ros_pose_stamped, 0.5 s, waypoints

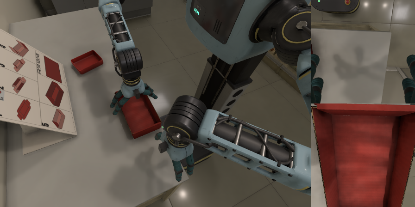R 381 3 55, 1 0 -100, -100 -3 -1, 112, tips 18 -86 119, 19 87 118, -19 87 119, -19 -87 119. L 358 270 130, -1 -1 -100, -2 100 -1, 112, tips 19 66 131, 19 -66 131, -19 -66 131, -19 66 131. Base. Camera 483 385 633, -26 -49 -83, -90 43 3
right_pose: {position: {x: 0.3812, y: 0.0026, z: 0.0547}, orientation: {x: -0.718, y: 0.696, z: -0.003, w: 0.004}}
right_gripper: {position: 0.1117}
right_thumb: {thumb_x: 0.0184, thumb_y: -0.0858, thumb_z: 0.1189}
right_index: {index_x: 0.0186, index_y: 0.0866, index_z: 0.1184}
right_middle: {middle_x: -0.0186, middle_y: 0.0869, middle_z: 0.1186}
right_ring: {ring_x: -0.0186, ring_y: -0.0870, ring_z: 0.1186}
left_pose: {position: {x: 0.3576, y: 0.2695, z: 0.1298}, orientation: {x: 0.012, y: -1.000, z: 0.006, w: 0.005}}
left_gripper: {position: 0.1117}
left_thumb: {thumb_x: 0.0188, thumb_y: 0.0659, thumb_z: 0.1312}
left_index: {index_x: 0.0186, index_y: -0.0664, index_z: 0.1310}
left_middle: {middle_x: -0.0186, middle_y: -0.0663, middle_z: 0.1312}
left_ring: {ring_x: -0.0186, ring_y: 0.0659, ring_z: 0.1311}
base: {forward: 0.0000, left: 0.0000, turn_left: 0.000}

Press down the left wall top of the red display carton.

right_pose: {position: {x: 0.3785, y: 0.0018, z: 0.0302}, orientation: {x: -0.718, y: 0.696, z: -0.003, w: 0.004}}
right_thumb: {thumb_x: 0.0184, thumb_y: -0.0699, thumb_z: 0.1291}
right_index: {index_x: 0.0186, index_y: 0.0713, index_z: 0.1282}
right_middle: {middle_x: -0.0186, middle_y: 0.0732, middle_z: 0.1268}
right_ring: {ring_x: -0.0186, ring_y: -0.0732, ring_z: 0.1268}
left_pose: {position: {x: 0.3582, y: 0.2691, z: 0.1298}, orientation: {x: 0.010, y: -1.000, z: 0.005, w: 0.002}}
left_thumb: {thumb_x: 0.0187, thumb_y: 0.0657, thumb_z: 0.1307}
left_index: {index_x: 0.0186, index_y: -0.0655, index_z: 0.1309}
left_middle: {middle_x: -0.0186, middle_y: -0.0657, middle_z: 0.1312}
left_ring: {ring_x: -0.0186, ring_y: 0.0653, ring_z: 0.1310}
base: {forward: -0.0001, left: 0.0000, turn_left: 0.000}
